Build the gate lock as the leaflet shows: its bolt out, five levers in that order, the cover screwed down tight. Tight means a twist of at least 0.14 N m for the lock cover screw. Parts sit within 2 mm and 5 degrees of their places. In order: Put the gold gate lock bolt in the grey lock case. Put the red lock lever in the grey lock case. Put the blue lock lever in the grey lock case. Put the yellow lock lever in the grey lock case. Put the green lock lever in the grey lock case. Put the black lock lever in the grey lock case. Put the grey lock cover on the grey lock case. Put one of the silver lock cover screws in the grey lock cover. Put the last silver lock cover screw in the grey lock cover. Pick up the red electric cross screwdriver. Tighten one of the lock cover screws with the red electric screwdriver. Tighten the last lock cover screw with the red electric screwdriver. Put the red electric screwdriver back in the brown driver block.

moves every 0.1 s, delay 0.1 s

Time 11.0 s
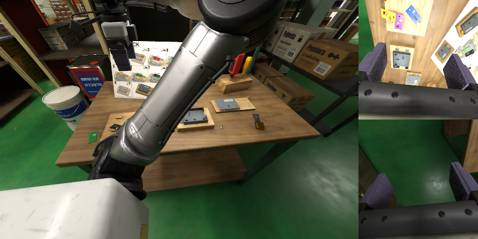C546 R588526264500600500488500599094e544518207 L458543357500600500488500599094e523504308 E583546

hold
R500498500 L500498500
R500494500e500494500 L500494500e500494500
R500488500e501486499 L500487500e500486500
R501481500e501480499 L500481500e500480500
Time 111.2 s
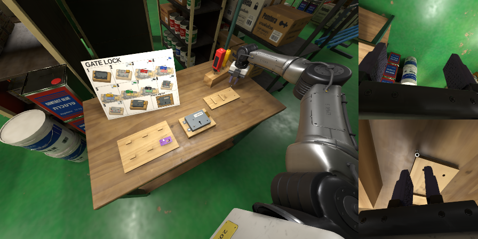C558 R588634403499600499583500445022e615570328 L419539130500600500423500437094e426501211 E461558

R500518500
R500508500
hold
hold
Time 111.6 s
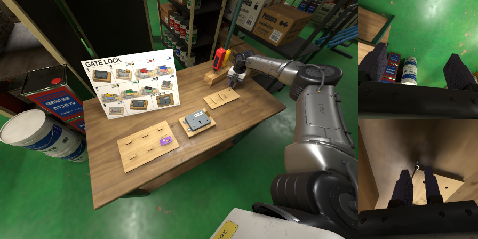C558 R588640404500600500583500445022e613572329 L419539130500600500423500437094e426501211 E461558

R499504499
R500508498
R500509498
R500508499
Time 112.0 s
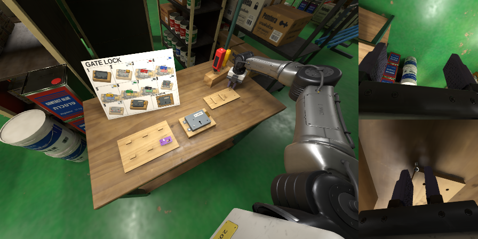C558 R588643403500600500583500445022e613573329 L419539130500600500423500437094e426501211 E461558

R500505500
hold
hold
R500500500500500500478
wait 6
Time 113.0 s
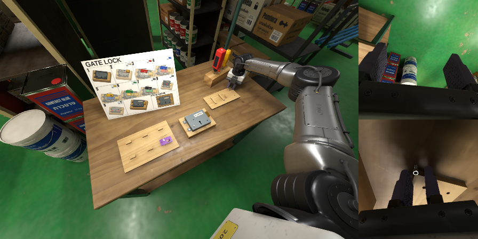C558 R588644403500600500583500445022e613573329 L419539130500600500423500437094e426501211 E461558

hold
hold
hold
hold
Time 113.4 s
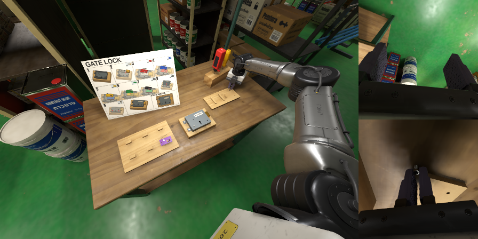C558 R588644403500600500583500445008e613573329 L419539130500600500423500437094e426501211 E461558

hold
R499494501
R499487501
R499478501
R498472499
R491468489
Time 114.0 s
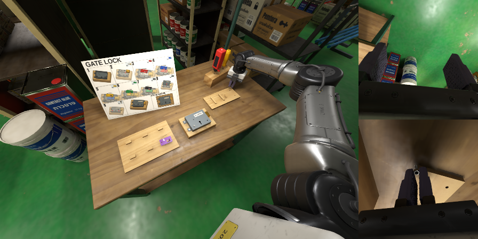C558 R588637404500600500583500445008e615571329 L419539130500600500423500437094e426501211 E461558

R483469477
R476480465
R471493457
R469501453
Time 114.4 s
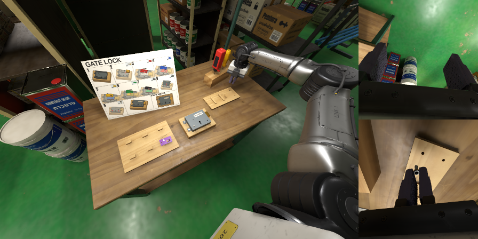C558 R580626392500600500583500445008e623570323 L419539130500600500423500437094e426501211 E461558

R468502452
R467502452
R467502452
R467501454
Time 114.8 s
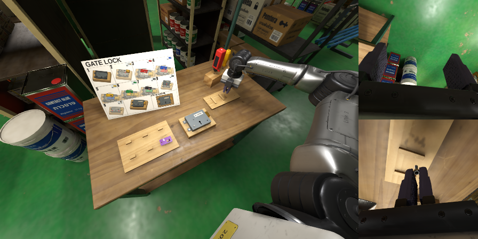C558 R566627372500600500583500445008e628571319 L419539130500600500423500437094e426501211 E461558

R467501456e497496502 Le500500499
R468501456
R468500455
R467501453
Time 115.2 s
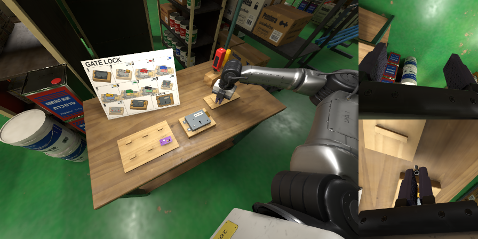C558 R552627353500600500583500445008e626569321 L419539130500600500423500437094e426501211 E461558

R467500454
R471501458
R477502464
R486506476
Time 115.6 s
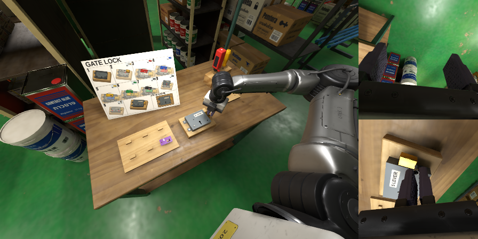C558 R539627335500600500583500445008e619568326 L419539130500600500423500437094e426501211 E461558

R493509489e491497505
R497507497
hold
hold
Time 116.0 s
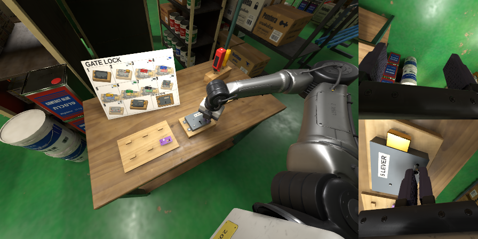C558 R536629330500600500583500445008e617567327 L419539130500600500423500437094e426501211 E461558

hold
R500501499
R499502498
R499503498
R500505498
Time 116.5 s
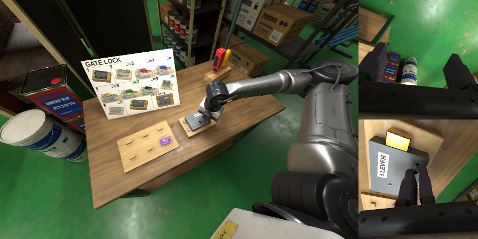C558 R536630330500600500583500445008e616567327 L419539130500600500423500437094e426501211 E461558

R500506499
R500505499
R500504500
R499503500
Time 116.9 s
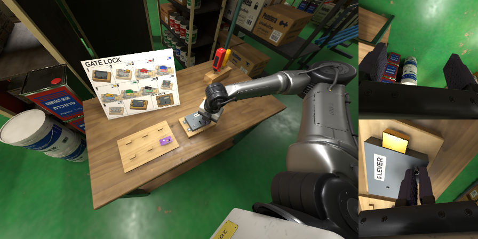C558 R536632329500600500583500445008e616568328 L419539130500600500423500437094e426501211 E461558

R499502500
hold
hold
hold
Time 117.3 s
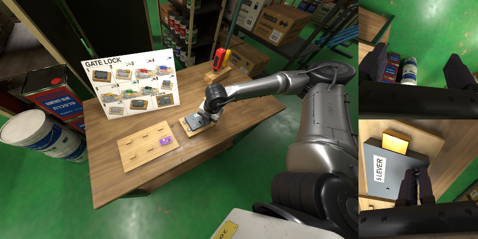C558 R536633330500600500583500445008e616568328 L419539130500600500423500437094e426501211 E461558

R500500500500500500514
R500500500500500500511
hold
hold
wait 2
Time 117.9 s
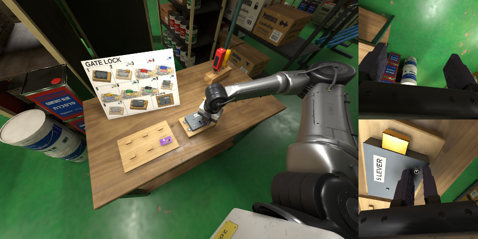C558 R536633330500600500583500445019e616568328 L419539130500600500423500437094e426501211 E461558

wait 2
R500495500
R500489500
R500483501
R501479501
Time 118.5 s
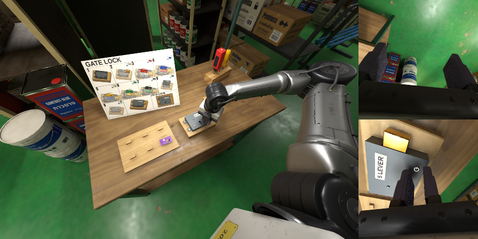C558 R536630330500600500583500445019e617567327 L419539130500600500423500437094e426501211 E461558

R501470502
R500460502
R500453502
R500450504
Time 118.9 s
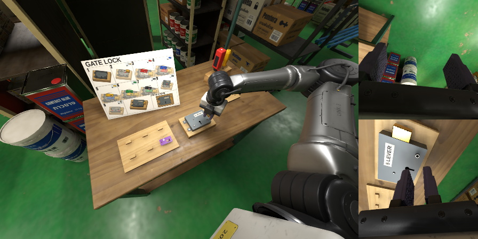C558 R536615330500600500583500445019e618564326 L419539130500600500423500437094e426501211 E461558

R501449509500501499500e499483499
R502452517501502499540
R506462530502503498540
R510473541503504497540
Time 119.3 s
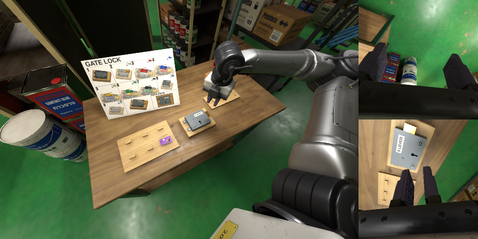C558 R537594336500600501582500443019e618558326 L419539130500600500423500437094e426501211 E461558

R512481548503505497539
R513486551503505497500
R515492552504505497500
R516497552504505497500
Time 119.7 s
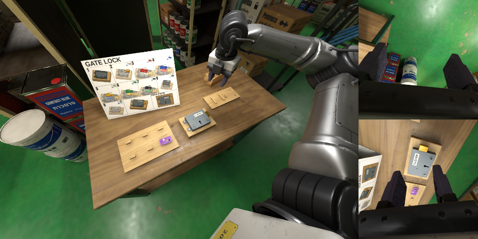C558 R543586356505600505578499438055e615557327 L419539130500600500423500437094e426501211 E461558

R517500552504505497500
R517501553504505497500e490494505
R516502555504505497500
R514502555505505497500
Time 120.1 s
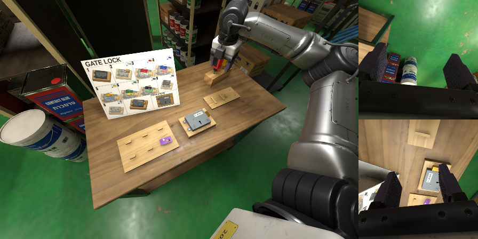C558 R549585376508599508574499433062e612556328 L419539130500600500423500437094e426501211 E461558

R514502552505505497500
R514502549504505497500
R515502551504506496500
R514502552505505496500
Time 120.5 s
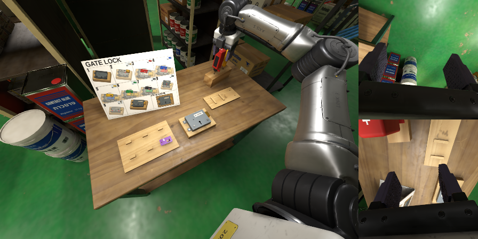C558 R556586400514598512568500426062e600553334 L419539130500600500423500437094e426501211 E461558

R513502547504504497500
R512502540504504498500
R509501529503503498500
R506501518502502498500
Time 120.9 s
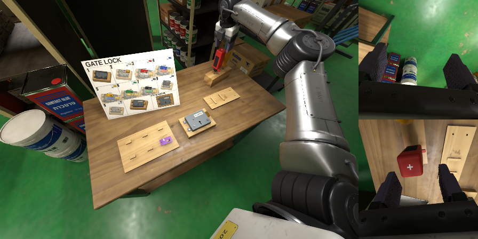C558 R561586417517597516563501423062e589553337 L419539130500600500423500437094e426501211 E461558

R502501509
R501501503
hold
hold
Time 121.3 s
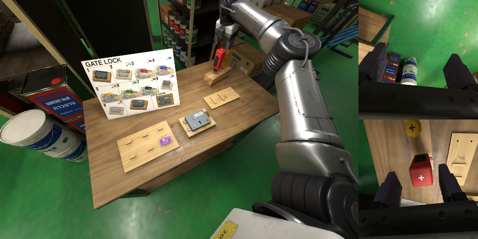C558 R562586422519597517562501421062e583553339 L419539130500600500423500437094e426501211 E461558

R500505499
R500511498
R500518498500501499500
R499522499
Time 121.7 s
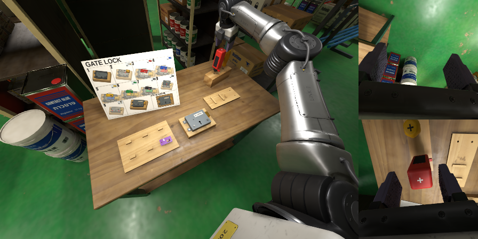C558 R562590421520597517561501421062e585555339 L419539130500600500423500437094e426501211 E461558

R500526500
R500526499
R500520499
R500513500e501501500
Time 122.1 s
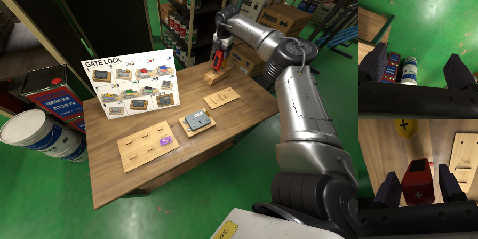C558 R562600421520596517561501421062e586558339 L419539130500600500423500437094e426501211 E461558

R500507501
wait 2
R500499500500500500466
hold
R500500500
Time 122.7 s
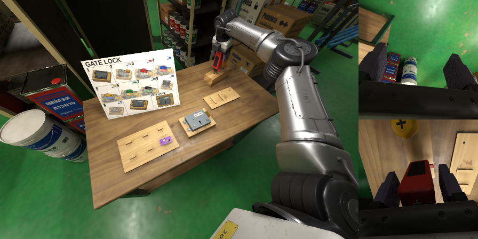C558 R562602421520596517561501421062e587559339 L419539130500600500423500437094e426501211 E461558

hold
hold
hold
hold
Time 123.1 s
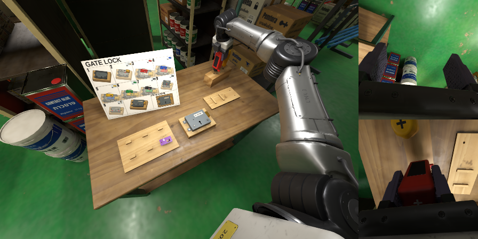C558 R562602421520596517561501421042e587559339 L419539130500600500423500437094e426501211 E461558

hold
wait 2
R500494500
R500487500
R500475501
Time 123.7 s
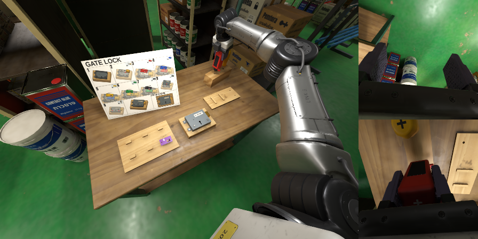C558 R562600421520596517561501421042e587558339 L419539130500600500423500437094e426501211 E461558

R500466501
R501462500
R502464495
R497476480500497500500
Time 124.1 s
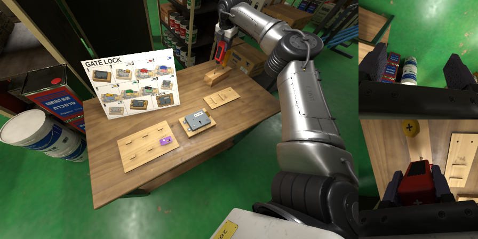C558 R563585420520597517561501421042e585552338 L419539130500600500423500437094e426501211 E461558

R491490465500494500500
R488497455499489500500
R485497451499484500500
R483498448499481500500
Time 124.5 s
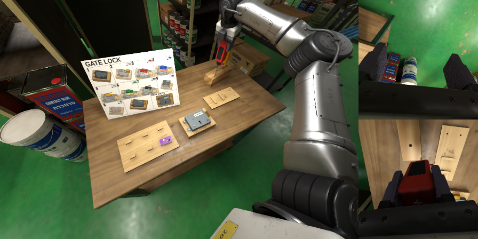C558 R558582403518596520573501432042e602552333 L419539130500600500423500437094e426501211 E461558

R483499446499480501500
R484500445499480501500
R484501446499480500500
R484500447499480500500e518504490
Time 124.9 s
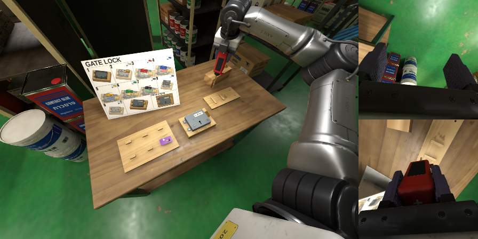C558 R551582380511596524590501456042e614556328 L419539130500600500423500437094e426501211 E461558

R484499447499480500500e515502491
R485499446499480500500e511502493
R485500446499480500500e509501494
R484501447499480500500
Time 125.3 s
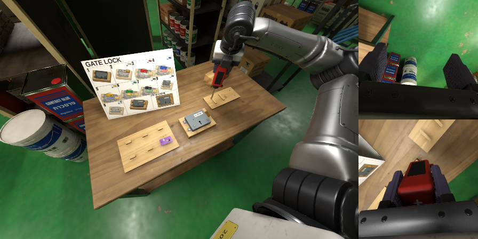C558 R544582357504596526599500484042e619557324 L419539130500600500423500437094e426501211 E461558

R484501448499480500500
R485502454499483500500
R488503463499486500500
R492507476499491500500
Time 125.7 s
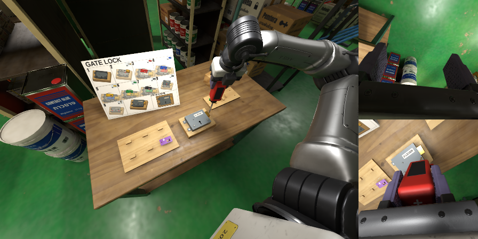C558 R539583339498597526600500506042e620556324 L419539130500600500423500437094e426501211 E461558

R496510488499495500500
R499509495
hold
hold
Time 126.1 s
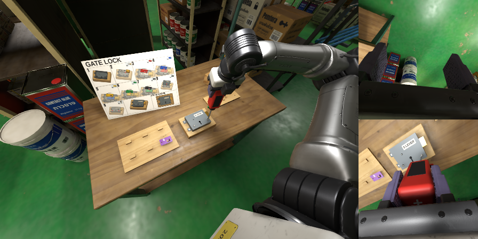C558 R537587334497597525599500513042e619557324 L419539130500600500423500437094e426501211 E461558

hold
R500499502
R501500504
R501501504
R501500504
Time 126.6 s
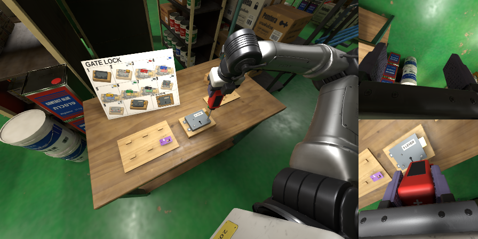C558 R538587335497597525599500513042e620558324 L419539130500600500423500437094e426501211 E461558

hold
hold
hold
R500501500
R500504500
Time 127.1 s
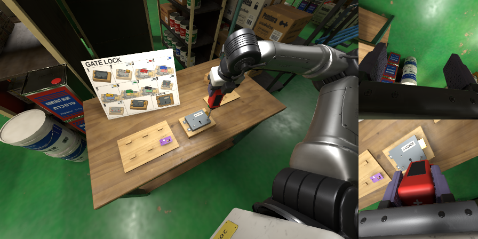C558 R538587336497597525599500513042e620558324 L419539130500600500423500437094e426501211 E461558

R500506500
R500506500
R500506501
R500506501
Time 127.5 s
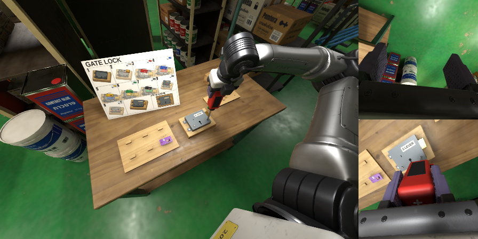C558 R538589336497597524599500513042e620558324 L419539130500600500423500437094e426501211 E461558

hold
hold
R501507500
hold
